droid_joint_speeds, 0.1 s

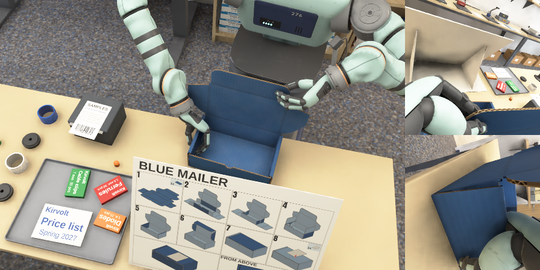R joints 131 65 -131 111 -8 1 68, 585 -124 798, 52 3 -85, -2 100 2, 4, tips 11 32 103, 18 48 103, 4 49 105. L joints 75 70 -26 130 99 -68 130, 493 59 1015, -10 -90 -42, -96 -2 27, 0, tips 12 -32 104, 17 -40 104, 4 -43 105. Torso joints 104. Base. Camera 1100 69 1717, -52 -17 -84, -34 94 2

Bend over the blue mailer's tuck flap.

[0.00, 0.00, 0.00, 0.00, 0.00, 0.00, 0.00, 1.00, 0.000, 0.000, 0.000, 0.000, 0.000, 0.000, 0.000, 0.000, 0.000, 0.17, -0.04, -0.18, -0.37, 0.67, -0.14, 0.01, 1.00, 0.000, 0.000, 0.000, 0.000, -0.012, 0.005, 0.000, 0.000, 0.000, 0.000, 0.000, 0.000, 0.00]
